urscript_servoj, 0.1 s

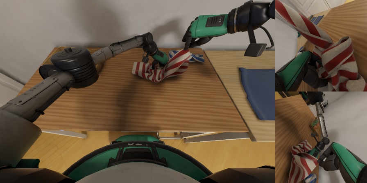R joints 66 79 -47 123 99 -52 -41, 478 -202 1051, 43 3 -90, 27 95 16, 0, tips 8 42 124, 18 45 123, 6 44 64, -10 43 56, -22 42 51. L joints 81 -3 -86 41 109 -56 -70, 565 -145 838, 14 -5 -99, 18 98 -2, 27, tips 11 -10 124, 21 -60 126, 7 -44 71, -10 -40 63, -21 -39 57. Torso joints 246. Base. Head 0 52. Camera 125 0 1283, 52 0 -86, 0 -100 0
servoj([1.1490, 1.3728, -0.8270, 2.1425, 1.7291, -0.9143, -0.7069]) # right
rq_move(255) # right
set_thumb([0.008, 0.042, 0.124]) # right
set_index([0.018, 0.045, 0.123]) # right
set_middle([0.006, 0.044, 0.064]) # right
set_ring([-0.010, 0.043, 0.056]) # right
set_little([-0.022, 0.042, 0.051]) # right
servoj([1.4177, -0.0589, -1.5064, 0.7221, 1.8951, -0.9755, -1.2272]) # left
rq_move(183) # left
set_thumb([0.011, -0.010, 0.124]) # left
set_index([0.021, -0.060, 0.126]) # left
set_middle([0.007, -0.044, 0.071]) # left
set_ring([-0.010, -0.040, 0.063]) # left
set_little([-0.021, -0.039, 0.057]) # left
set_torso([0.246])
set_base([0.000, 0.000, 0.0000])
set_head([-0.0011, 0.9063])

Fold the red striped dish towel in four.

servoj([1.1494, 1.3717, -0.8271, 2.1416, 1.7283, -0.9150, -0.7064]) # right
set_thumb([0.015, 0.051, 0.122]) # right
set_index([0.018, 0.039, 0.122]) # right
set_ring([-0.011, 0.043, 0.056]) # right
set_little([-0.021, 0.042, 0.052]) # right
servoj([1.4156, -0.0606, -1.5080, 0.7176, 1.8934, -0.9755, -1.2293]) # left
rq_move(182) # left
set_thumb([0.011, -0.009, 0.124]) # left
set_index([0.021, -0.059, 0.126]) # left
set_base([0.000, 0.000, 0.0001])
set_head([0.0004, 0.9052])
